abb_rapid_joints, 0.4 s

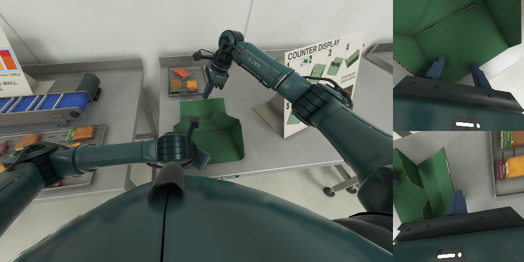R joints 68 22 -58 62 -102 89 -57, 587 -116 84, 0 34 -94, 100 0 0, 0. L joints 55 20 -86 119 -147 80 54, 356 -57 18, 37 -35 -86, -68 -73 0, 62. Torso joints 399. Base. Head -8 52. Camera 102 -10 480, 61 -9 -79, -14 -99 0
T_ROB_R: MoveAbsJ [68.3,21.9,-57.8,62.2,-102.2,89.4,-56.7], vmax, fine, tool0;
T_ROB_R: g_MoveTo 0.0;
T_ROB_L: MoveAbsJ [55.2,19.5,-86.4,119.3,-147.2,79.7,53.8], vmax, fine, tool0;
T_ROB_L: g_MoveTo 62.3;
Set_torso [399.4];
Set_base [0.0,0.0,0.0];
Set_head [-8.1,52.0];

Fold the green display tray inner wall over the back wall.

T_ROB_R: MoveAbsJ [67.5,14.4,-59.7,43.5,-103.4,82.3,-68.0], vmax, fine, tool0;
T_ROB_L: MoveAbsJ [54.8,19.5,-87.1,118.0,-146.9,78.9,53.2], vmax, fine, tool0;
T_ROB_L: g_MoveTo 62.4;
